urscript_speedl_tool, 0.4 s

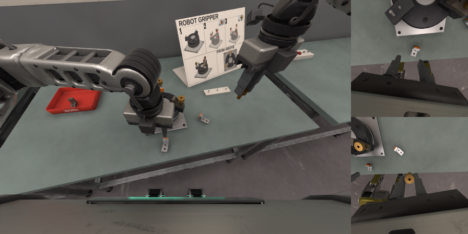R 189 219 248, 0 100 0, 92 0 39, 24. L -61 327 170, -1 100 0, 99 1 -11, 45. Base. Head 0 55. Camera 1291, 0 82 57, 100 0 0

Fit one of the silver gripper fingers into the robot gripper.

speedl(in_tool([0.000, 0.000, 0.000, 0.00, 0.00, 0.00]), a=5) # right
rq_move(213) # right
speedl(in_tool([0.019, 0.049, 0.099, 0.00, 0.00, 0.03]), a=5) # left
rq_move(150) # left
set_base([0.000, 0.000, 0.000])
set_head([0.00, 0.00])
